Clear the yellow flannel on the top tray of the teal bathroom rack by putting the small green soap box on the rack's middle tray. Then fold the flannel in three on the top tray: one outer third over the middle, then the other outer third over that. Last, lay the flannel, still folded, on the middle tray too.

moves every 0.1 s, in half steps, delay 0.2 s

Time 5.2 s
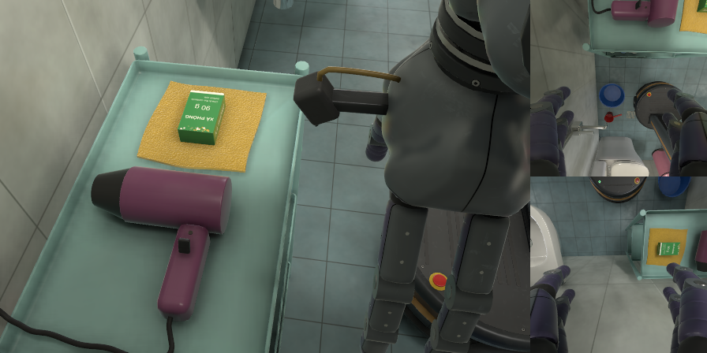C554 R476564431500600500485500401151t522413676i522587676m478587676r478413676e567515487 L524582294500600500515500599151t522588676i522412676m478412676r478588676e618549259

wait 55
L500500498
L500502496500498500500
L502504496
L502504494500498502500
L502506494500496502500
L502506494e506512500
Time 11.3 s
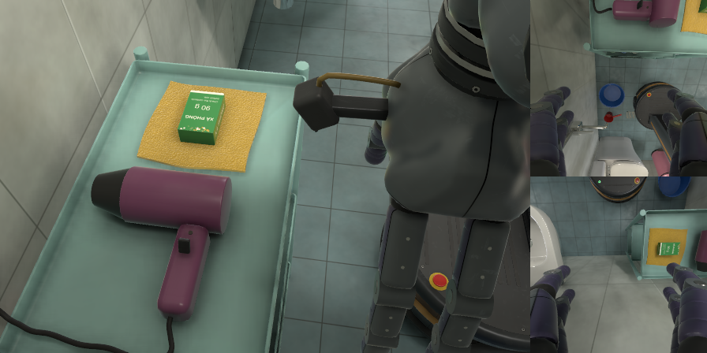C554 R476564431500600500485500401151t522413676i522587676m478587676r478413676e567515486 L524582294500600500514500599151t522588676i522412676m478412676r478588676e618550259

L502508492500496500500e500518502
L500510492500496502500
L500512492500494502500
L502512492e502516502
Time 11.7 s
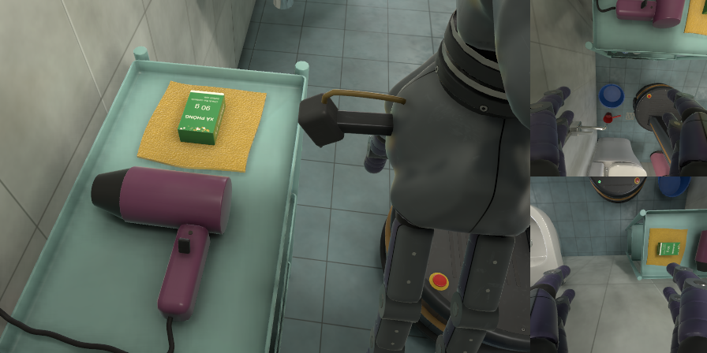C554 R476564431500600500485500401151t522413676i522587676m478587676r478413676e567515486 L524584292499600500511500599151t522588676i522412676m478412676r478588676e619552259

L500512492500496502500e506524502
L498514494502494502500e506524502
L498518496502494502500e502524504
L498518498500494502500e502526504
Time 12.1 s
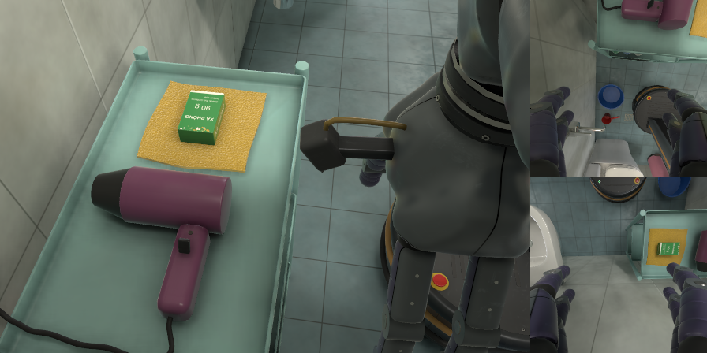C554 R476564431500600500485500401151t522413676i522587676m478587676r478413676e567515486 L524586290498600500508500600151t522588676i522412676m478412676r478588676e620556259

L496518500500496502500e498530506
L494520504502496502500e498530506
L492520506502496502500e494532508
L492522510502496502500e494532508
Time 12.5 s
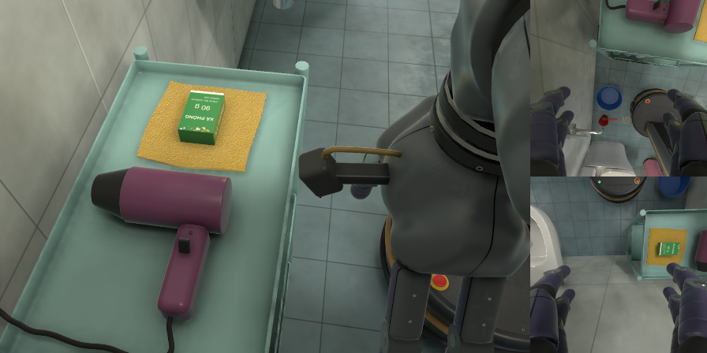C554 R476564431500600500485500401151t522413676i522587676m478587676r478413676e567515486 L523591290497600501504499600151t522588676i522412676m478412676r478588676e621562260

L488520514504498504500e492532510
L486520518504498504500e488536512
L484520522502498504500e486534512
L483520526502500504500e482534514
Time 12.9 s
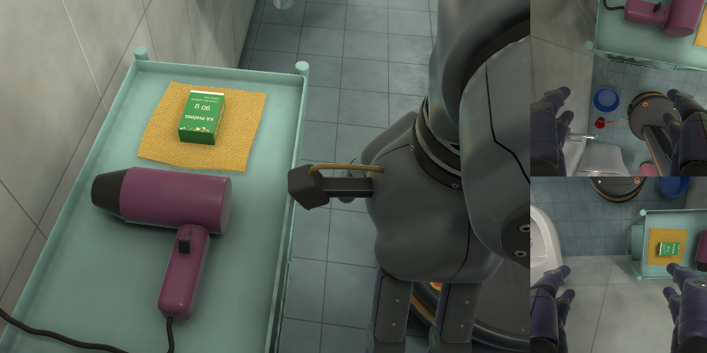C554 R476564431500600500485500401151t522413676i522587676m478587676r478413676e567515486 L521595292495600503501497600151t522588676i522412676m478412676r478588676e619568262

L479516530502500504500e478534516
L477514535502500504500e476534517
L477512539502502506500e474532519
L475512543502504506500e472532521
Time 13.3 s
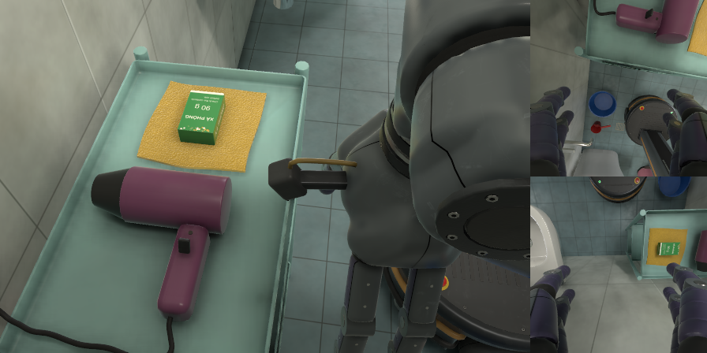C554 R476564431500600500485500401151t522413676i522587676m478587676r478413676e567515486 L517599297492600505500495600151t522588676i522412676m478412676r478588676e615576265

L473508547502504506500e470530521
L471504551502504506500e464526523
L469500555502504506500e464524523
L469498557502506508500e463522525
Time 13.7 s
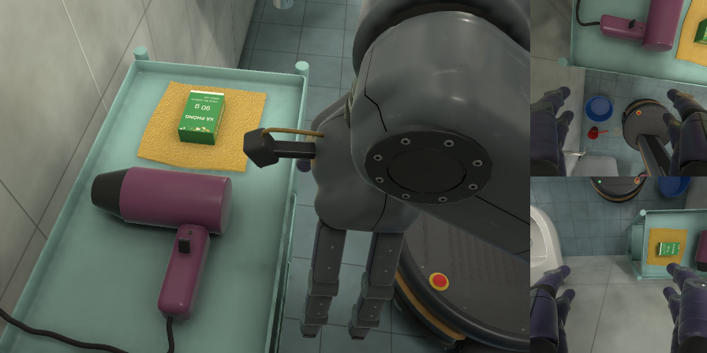C554 R476564431500600500485500401151t522413676i522587676m478587676r478413676e567515486 L511602307489599507503494600151t522588676i522412676m478412676r478588676e608582269

L471496559500506508500e463520525
L471494559500506508500e461516525
L469492561500506508500e459512527
L469492563502504508500
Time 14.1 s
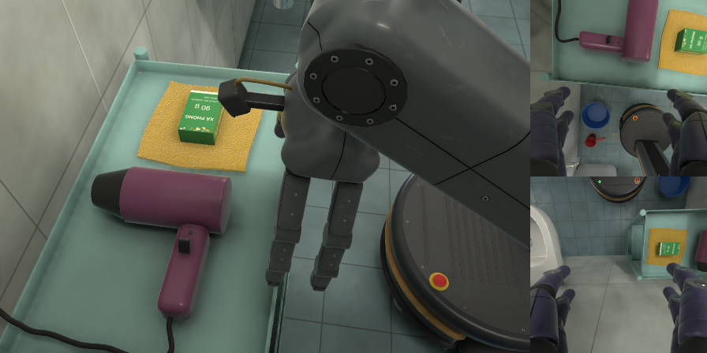C554 R476564431500600500485500401151t522413676i522587676m478587676r478413676e567515486 L505602319485599507507494600151t522588676i522412676m478412676r478588676e600586275

L469492563502502508500
L471492563502502506500
L471490563500502506500
L473490563500502506500
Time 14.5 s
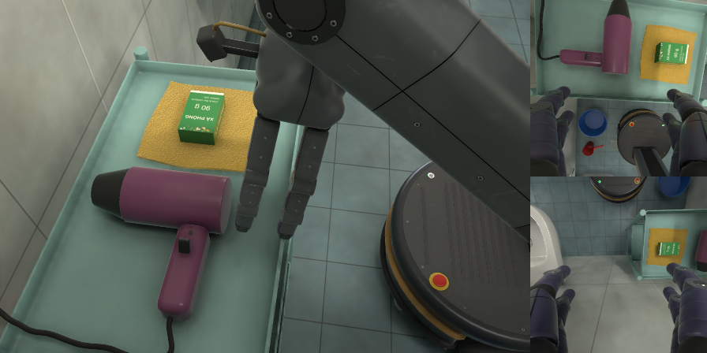C554 R476564431500600500485500401151t522413676i522587676m478587676r478413676e567515486 L498600333480598508510494599151t522588676i522412676m478412676r478588676e590588281

L475488561500502506500
L477486561500502506500e464494523
L479486556500502508500e468488519
L481486552500502508500e470490521
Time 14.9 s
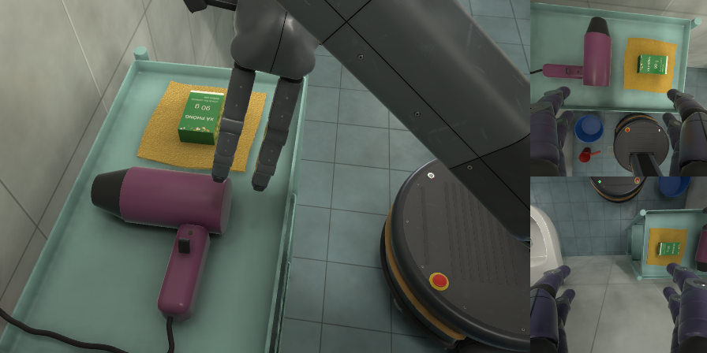C554 R475564431500600500485500401151t522413676i522587676m478587676r478413676e567515486 L492598346477597508512494599151t522588676i522412676m478412676r478588676e581589288

L483484550498502506500e470492523
L485484546498502506500e472490521
L487486542498502506500e476490519
L489486538498502506500e478492518
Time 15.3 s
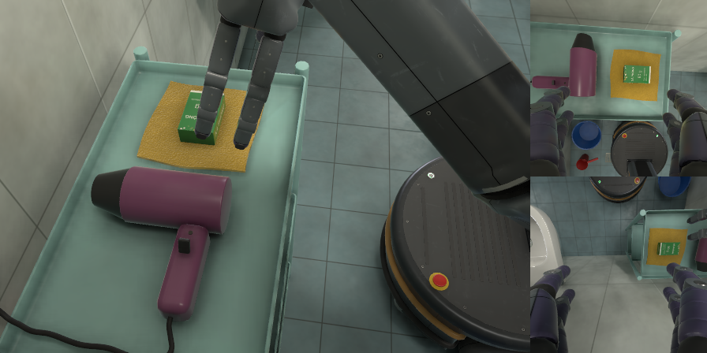C554 R476564431500600500485500401151t522413676i522587676m478587676r478413676e567515486 L487595358473596507513496599151t522588676i522412676m478412676r478588676e573586293

L491488534498502506500e482492514
L493488530e484492512
L495490526500502504500e486492510
L496492520
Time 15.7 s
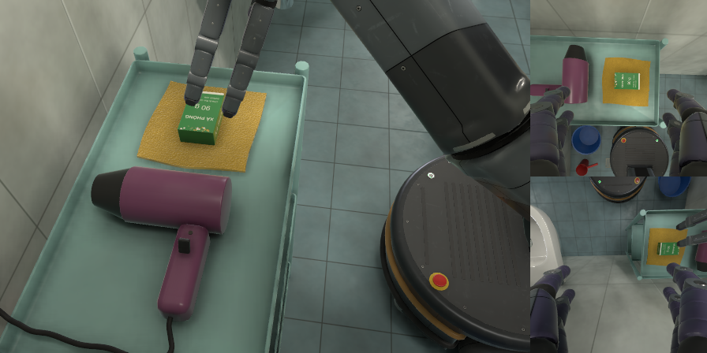C554 R476564431500600500485500401151t522413676i522587676m478587676r478413676e567515486 L484592367469595506515499599151t522588676i522412676m478412676r478588676e568584297

L496492516498500504500
L498494510
L500496506
hold
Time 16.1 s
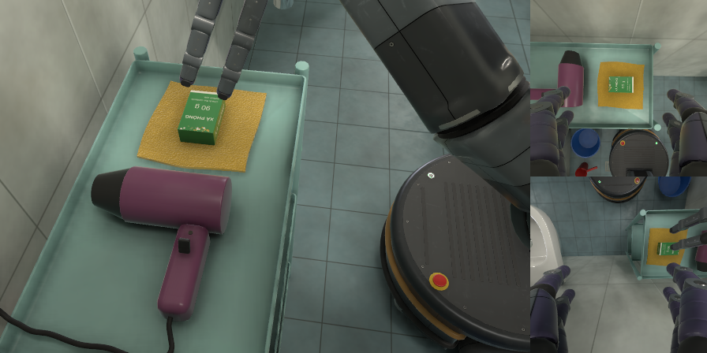C554 R475564431500600500485500401151t522413676i522587676m478587676r478413676e567516486 L483590371467594505515500599151t522588676i522412676m478412676r478588676e565583300

hold
L500500500
hold
hold
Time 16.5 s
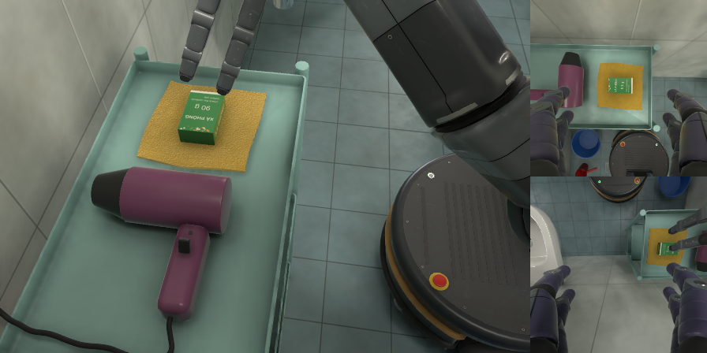C554 R476564431500600500485500401151t522413676i522587676m478587676r478413676e567515486 L483589372466594505515500599151t522588676i522412676m478412676r478588676e565582300

hold
hold
hold
hold
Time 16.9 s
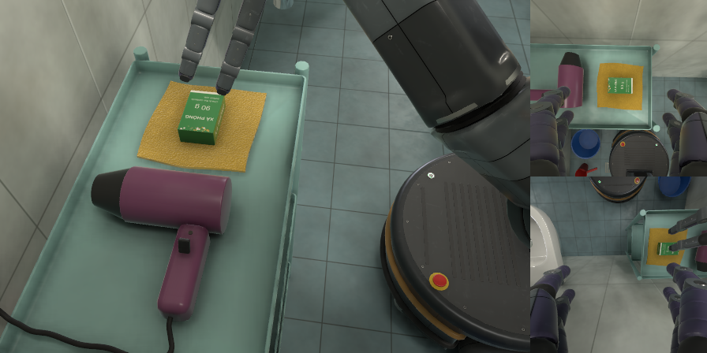C554 R476564431500600500485500401151t522413676i522587676m478587676r478413676e567515486 L483589372466594505515500599151t522588676i522412676m478412676r478588676e565582300

hold
hold
hold
hold
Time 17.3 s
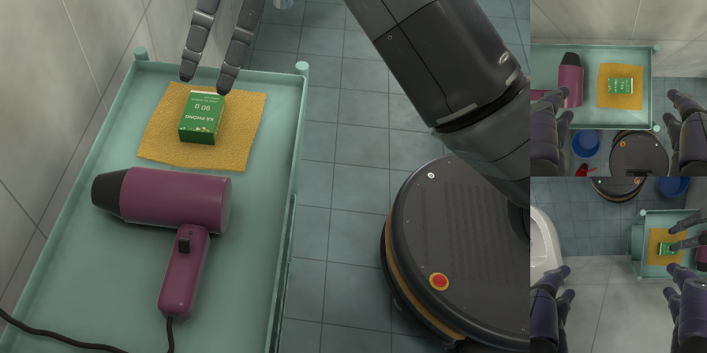C554 R476564431500600500485500401151t522413676i522587676m478587676r478413676e567516486 L483589372466594505515500599151t522588676i522412676m478412676r478588676e565582300

hold
hold
hold
hold
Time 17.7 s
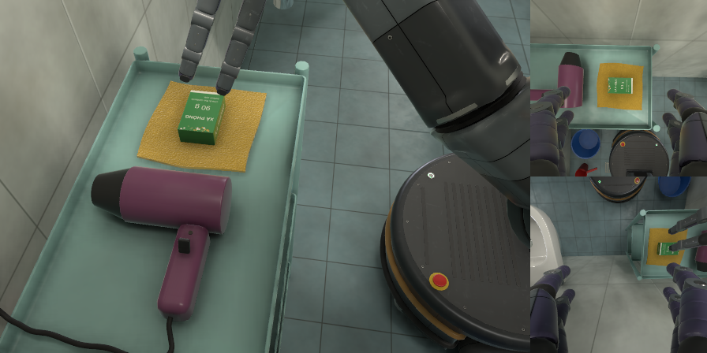C554 R476564431500600500485500401151t522413676i522587676m478587676r478413676e567516486 L483589372466594505515500599151t522588676i522412676m478412676r478588676e565582300

hold
hold
hold
hold
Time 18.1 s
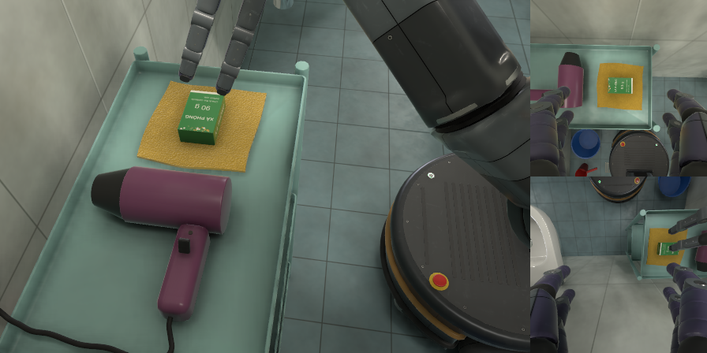C554 R476564431500600500485500401151t522413676i522587676m478587676r478413676e567516486 L483589372466594505515500599151t522588676i522412676m478412676r478588676e565582300

hold
hold
hold
hold
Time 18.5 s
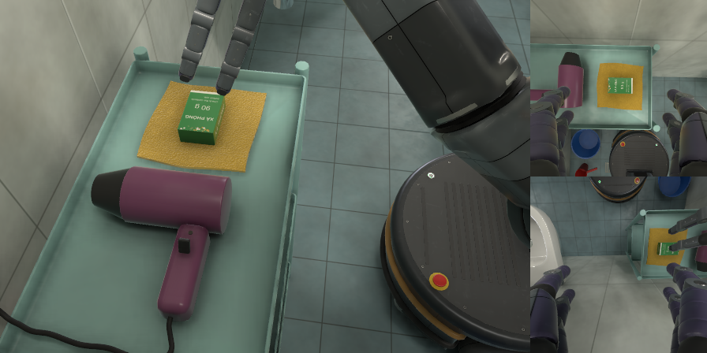C554 R476564431500600500485500401151t522413676i522587676m478587676r478413676e567515486 L483589372466594505515500599151t522588676i522412676m478412676r478588676e565582300

hold
hold
hold
hold
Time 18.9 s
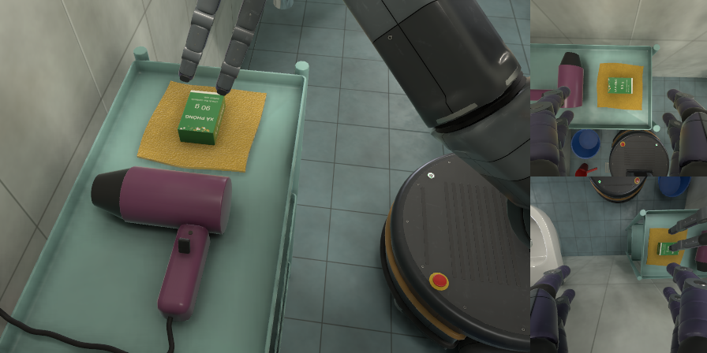C554 R476564431500600500485500401151t522413676i522587676m478587676r478413676e567516486 L483589372466594505515500599151t522588676i522412676m478412676r478588676e565582300

L492520502t500493500i500507500m500507500r500493500e504492490
L484542504t500488500i500512500m500512500r500488500e506488484
L480554504t500489500i500512500m500512500r500488500e508500488
L478560506t500491500i500511500m500511500r500489500
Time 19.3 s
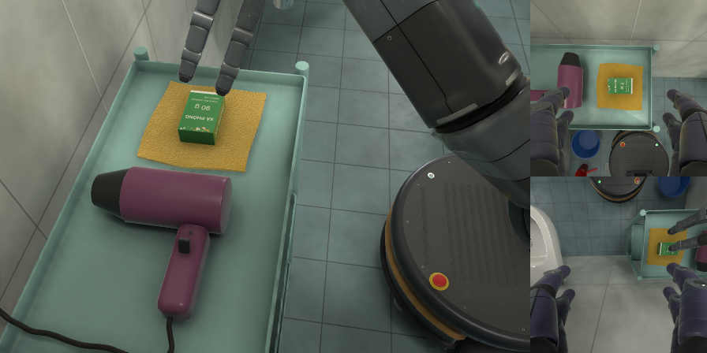C554 R476564431500600500485500401151t522413676i522587676m478587676r478413676e567515486 L483591372466594505515500599151t522586676i522414676m478414676r478586676e565582299

L478562506t500494500i500511500m500511500r500489500
L478560506t500495500i500510500m500510500r500490500
L478560506t500495500i500504500m500504500r500496500
L480558506t500493500i500503500m500503500r500497500
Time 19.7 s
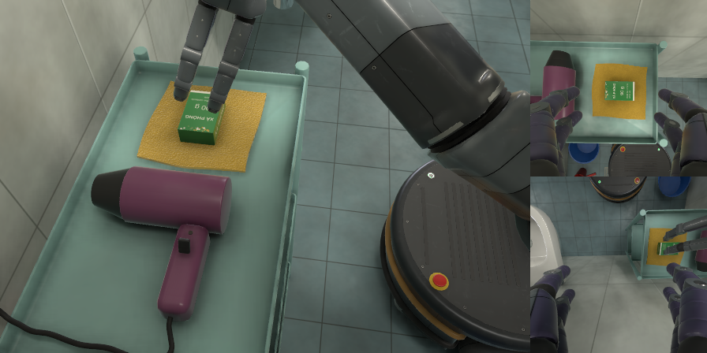C554 R475564431500600500485500401151t522413676i522587676m478587676r478413676e567516486 L478604374467594505515500599124t522572676i522429676m478429676r478571676e566583299

L482550504t500501500i500506500m500506500r500494500
L486538502t500493501i500519500m500519500r500481500
L494520502t500497500i500501500m500501500r500499500
Lt500490500i500508500m500508500r500492500
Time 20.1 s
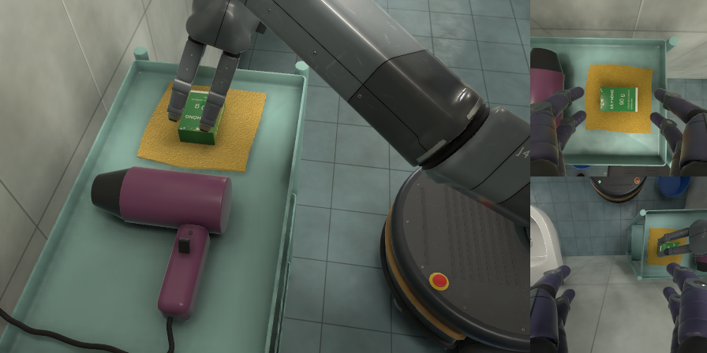C554 R475564431500600500485500401151t522413676i522587676m478587676r478413676e567516486 L473616375467594505515500599111t522566676i522436676m478436676r478564676e567586300

Lt500500499i500491500m500491500r500509500
hold
hold
hold
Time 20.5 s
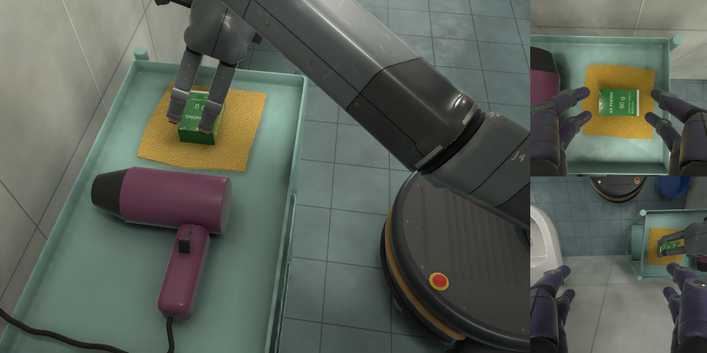C554 R476564431500600500485500401151t522413676i522587676m478587676r478413676e567516486 L472619375466594505515500599096t522560676i522444676m478444676r478556676e567587300

Lt500501500
hold
hold
hold
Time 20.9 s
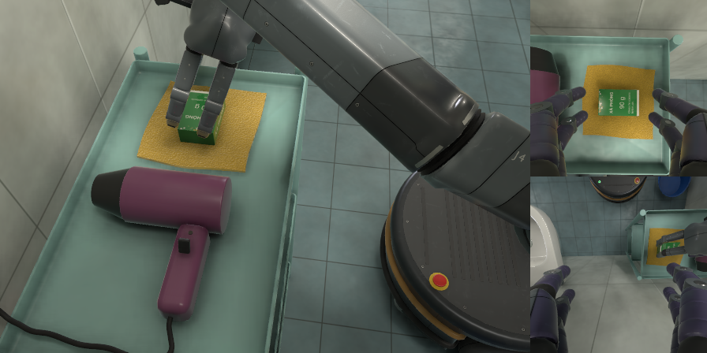C554 R475564431500600500485500401151t522413676i522587676m478587676r478413676e567516486 L472619375466594505515500599106t522563676i522437676m478437676r478563676e567587300

hold
hold
hold
hold
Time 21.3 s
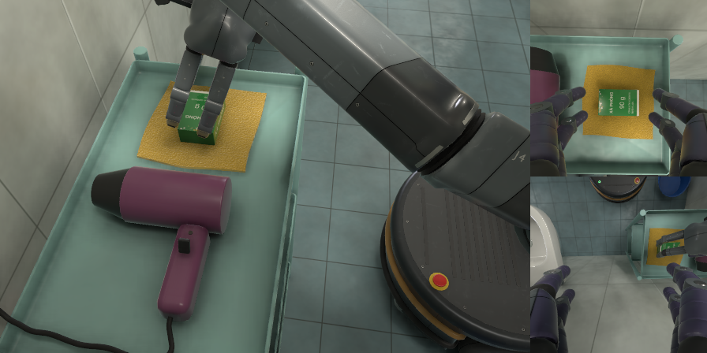C554 R476564431500600500485500401151t522413676i522587676m478587676r478413676e567516486 L472619375466594505515500599107t522564676i522437676m478437676r478563676e567587300

hold
hold
hold
hold
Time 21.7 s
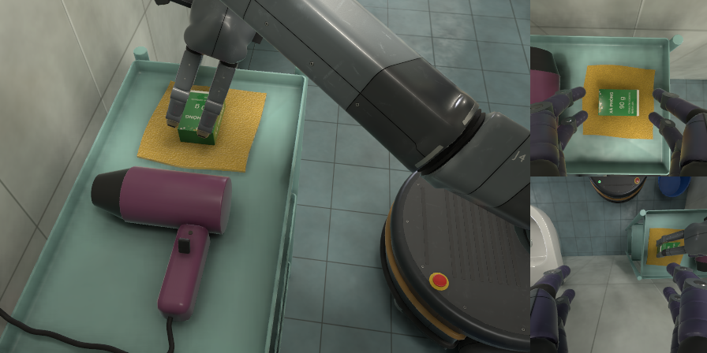C554 R476564431500600500485500401151t522413676i522587676m478587676r478413676e567516486 L472619375466594505515500599107t522564676i522437676m478437676r478563676e567587300

hold
hold
hold
hold
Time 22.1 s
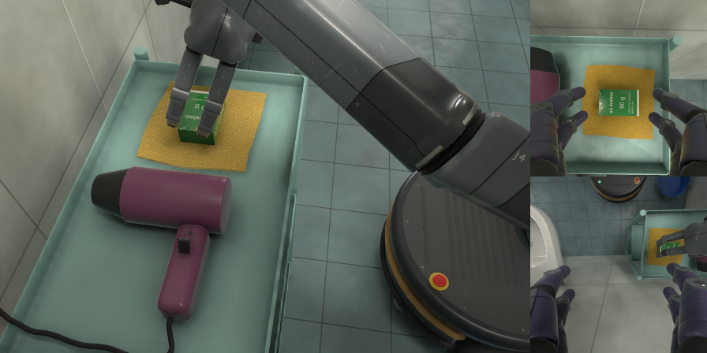C554 R476564431500600500485500401151t522413676i522587676m478587676r478413676e567516486 L472619375466594505515500599107t522564676i522437676m478437676r478563676e567587300

hold
hold
hold
hold
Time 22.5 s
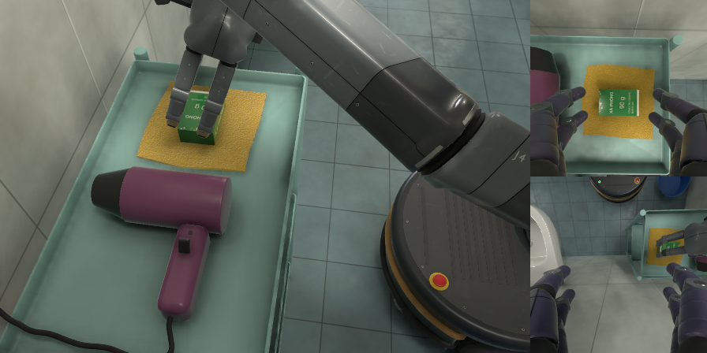C554 R476564431500600500485500401151t522413676i522587676m478587676r478413676e567516486 L472619375466594505515500599107t522564676i522437676m478437676r478563676e567587300

hold
hold
hold
hold
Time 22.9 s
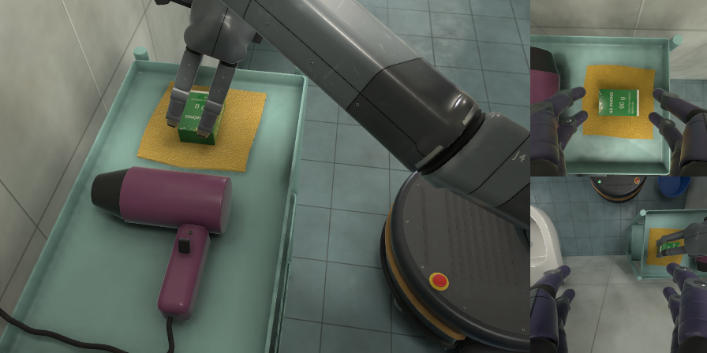C554 R476564431500600500485500401151t522413676i522587676m478587676r478413676e567516486 L472619375466594505515500599107t522564676i522437676m478437676r478563676e567587300

hold
L500502500
L500516500
L500530502e510516502
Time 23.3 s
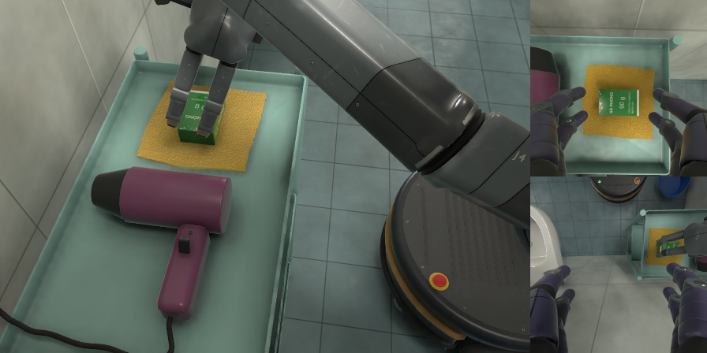C554 R476564431500600500485500401151t522413676i522587676m478587676r478413676e567516486 L472619375466594505515500599107t522564676i522437676m478437676r478563676e567587300

L500540502
L500542500
L500536500
L500526500
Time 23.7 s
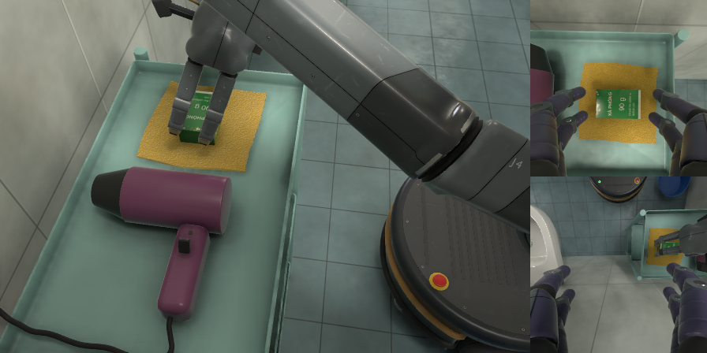C554 R476564431500600500485500401151t522413676i522587676m478587676r478413676e567516486 L472625375467594505515500599107t522564676i522437676m478437676r478563676e569589301

L500514500
hold
hold
Lt500495500i500503500m500503500r500497500
